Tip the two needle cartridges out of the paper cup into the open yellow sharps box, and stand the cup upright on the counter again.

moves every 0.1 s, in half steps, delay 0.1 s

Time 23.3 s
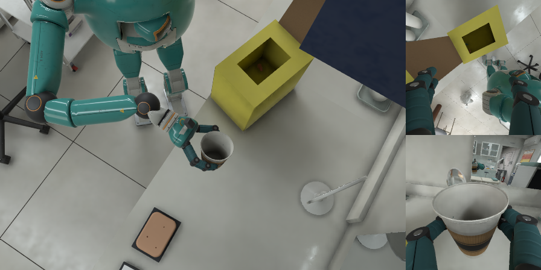C573 R519759317583521448450486415061t500458646i512537647m488535647e397759351 L555694411500600500403500477126t500575645i512426647m488426647e491673418

R494562492516504492500e495550513
R496562491513504491500
R497560492508502494500
R498560494
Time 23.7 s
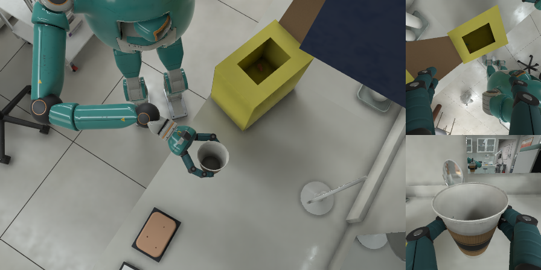C573 R518773315583522448447498415061t500458646i512537647m488535647e396771355 L555694411500600500403500477126t500575645i512426647m488426647e491673418

R501556497
R502558499e500534514
R499552498
R499546498
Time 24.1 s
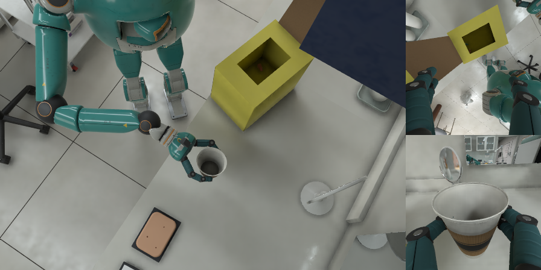C573 R518785314583521448447498415061t500458646i512537647m488535647e396778358 L555694411500600500403500477126t500575645i512426647m488426647e491673418

R500540500
R501532502
R501526502
R501522502
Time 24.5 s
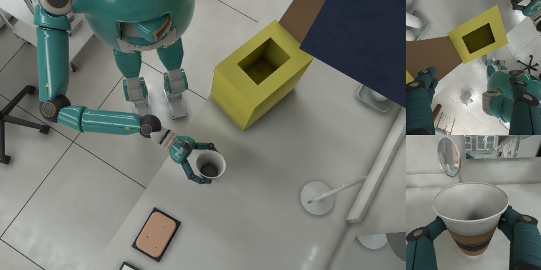C573 R518793314583521448447497415061t500458646i512537647m488535647e397784361 L555694411500600500403500477126t500575645i512426647m488426647e491673418

R500516500
R500512500
hold
hold
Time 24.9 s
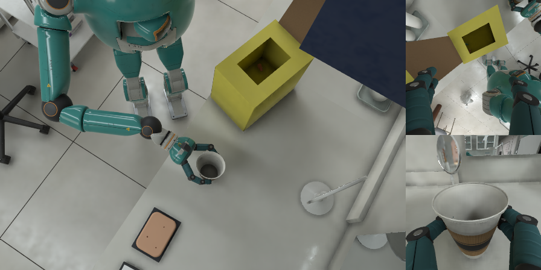C573 R518795314583521448447498415061t500458646i512537647m488535647e397786362 L555694411500600500403500477126t500575645i512426647m488426647e491673418

hold
R500504500
R502510499
R502514499
R499514498
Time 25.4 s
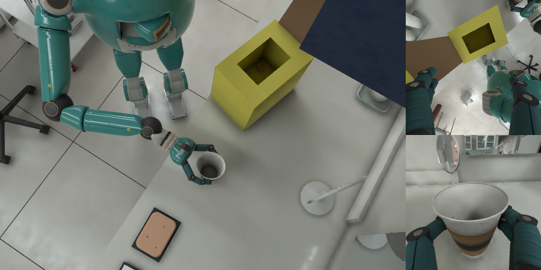C573 R519797314583521448447497415061t500458646i512537647m488535647e398787362 L555694411500600500403500477126t500575645i512426647m488426647e491673418

R499512498
R499510498e499498498
R500506500
R500504500
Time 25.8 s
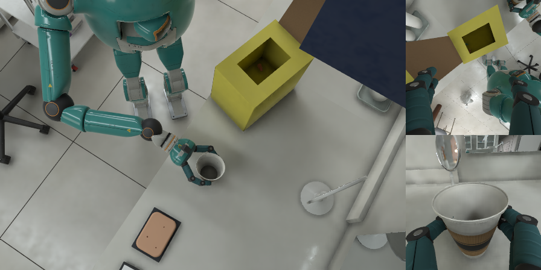C573 R518799314583521448447497415061t500458646i512537647m488535647e398788363 L555694411500600500403500477126t500575645i512426647m488426647e491673418

hold
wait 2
Rt500501500i500499500m500499500
R500502500t500500499i500499500m500499500
Rt500498500i500502500m500502500
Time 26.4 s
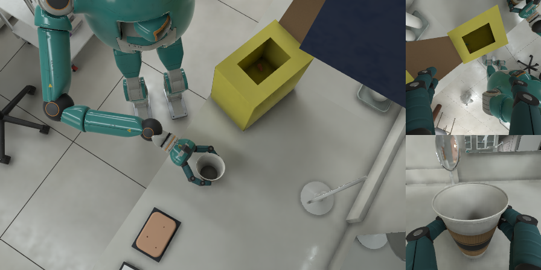C573 R518800314583521448447498415061t500457646i512537647m488535647e398788363 L555694411500600500403500477126t500575645i512426647m488426647e491673418

Rt500498500
Ri500502500m500502500
Ri500503500m500504500
Rt500494500i500509500m500511500
Rt500496500
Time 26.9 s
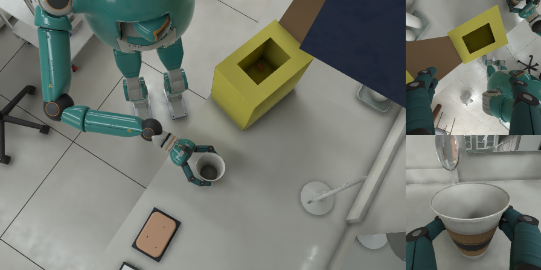C573 R518800314583521448447498415066t500455646i512539647m488538647e398788363 L555694411500600500403500477126t500575645i512426647m488426647e491673418

hold
hold
Rt500493500i500508500m500508500
Rt500492500i500509500m500509500
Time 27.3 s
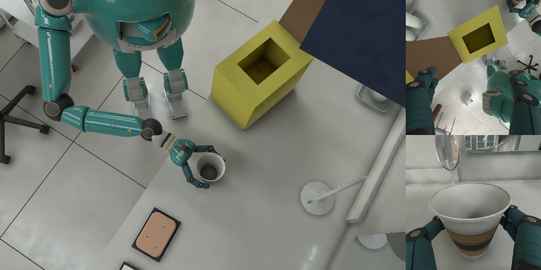C573 R518800314583521448447498415078t500452646i512547647m488547647e398788363 L555694411500600500403500477126t500575645i512426647m488426647e491673418

Rt500493500
hold
hold
hold
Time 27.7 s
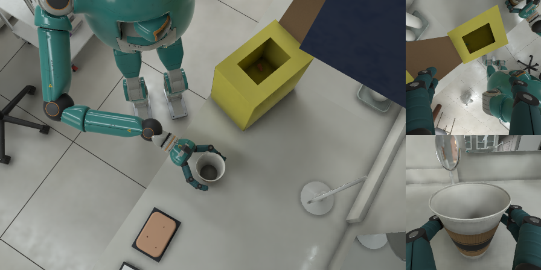C573 R518800314583521448447498415094t500444646i512555647m488555647e398788363 L555694411500600500403500477126t500575645i512426647m488426647e491673418

hold
hold
Rt500493500i500507500m500507500
Rt500490500i500510500m500510500
Ri500509500m500509500
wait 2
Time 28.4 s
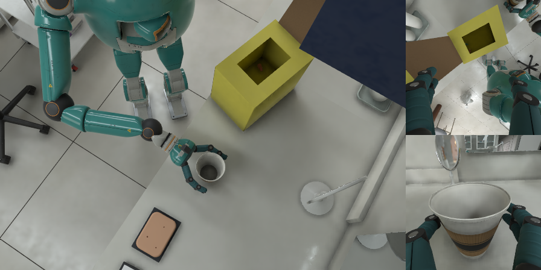C573 R518800314583521448447498415113t500434646i512564647m488564647e398788363 L555694411500600500403500477126t500575645i512426647m488426647e491673418

hold
hold
hold
Rt500492500i500508500m500508500
Rt500491500i500509500m500509500
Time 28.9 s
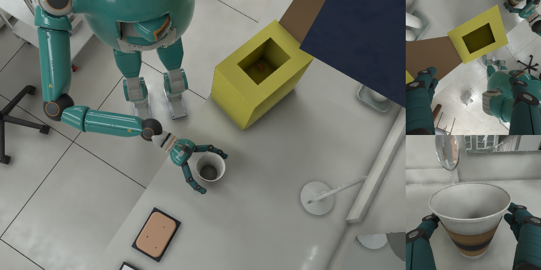C573 R518800314583521448447498415119t500432646i512568647m488568647e398788363 L555694411500600500403500477126t500575645i512426647m488426647e491673418

hold
Rt500498500
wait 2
R497500502
R490498507
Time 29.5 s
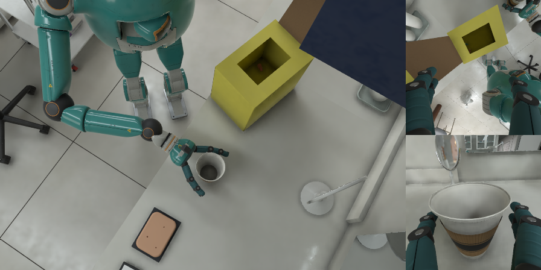C573 R518800314583521448447498415126t500425646i512574647m488574647e398788363 L555694411500600500403500477126t500575645i512426647m488426647e491673418

R479494512
R469492519
R459488525
R452486533
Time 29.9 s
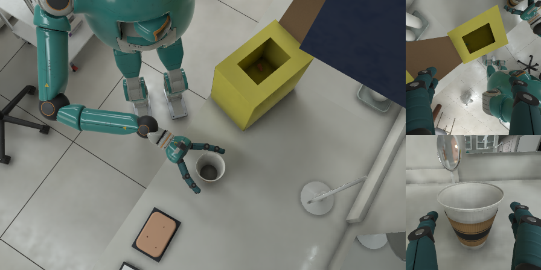C573 R513798318583522448447498415126t500425646i512574647m488574647e390789364 L555694411500600500403500477126t500575645i512426647m488426647e491673418

R447482536
R444482535e439490510
R445480533
R445478530
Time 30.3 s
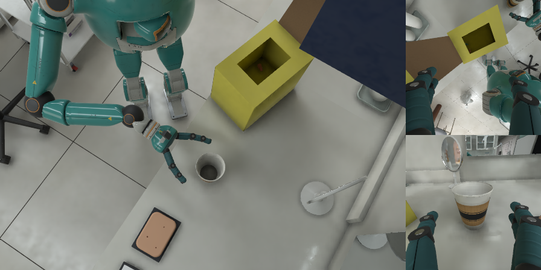C573 R502795324582522448447497415126t500425646i512574647m488574647e381788366 L555694411500600500403500477126t500575645i512426647m488426647e491673418

R449478528
R454474529
R462474526
R469474521
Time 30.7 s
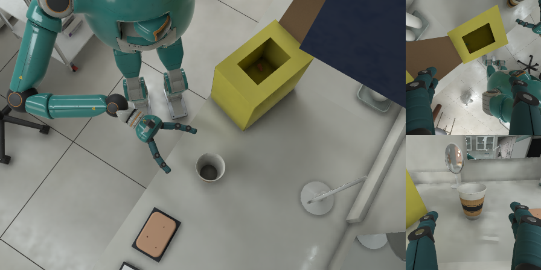C573 R491790331583521448447498415126t500425646i512574647m488574647e369785369 L555694411500600500403500477126t500575645i512426647m488426647e491673418

R474476515e473476499
R479478512
R487482509
R493486504
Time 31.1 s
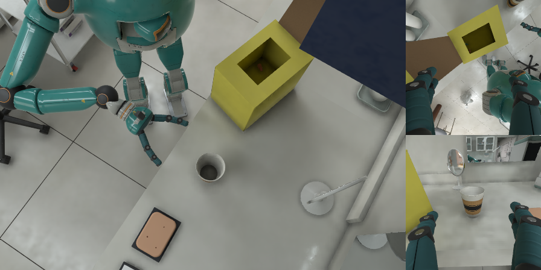C573 R485784335583521448447498415126t500425646i512574647m488574647e362780370 L555694411500600500403500477126t500575645i512426647m488426647e491673418

hold
R500498500
hold
hold
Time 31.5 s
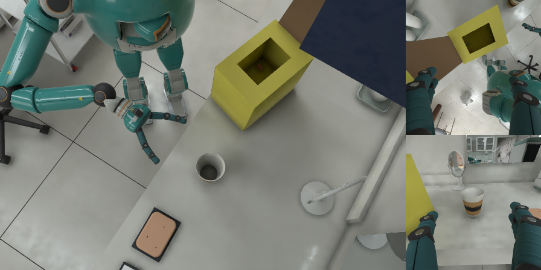C573 R484783336583521448447498415126t500425646i512574647m488574647e362780369 L555694411500600500403500477126t500575645i512426647m488426647e491673418

hold
hold
hold
hold
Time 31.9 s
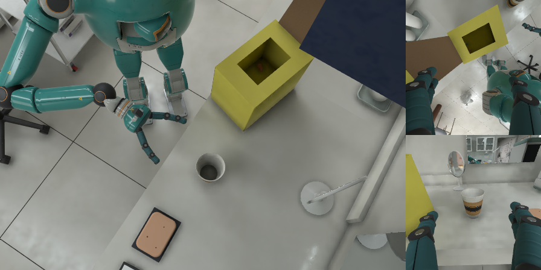C573 R484783336583521448447498415126t500425646i512574647m488574647e362780369 L555694411500600500403500477126t500575645i512426647m488426647e491673418

hold
hold
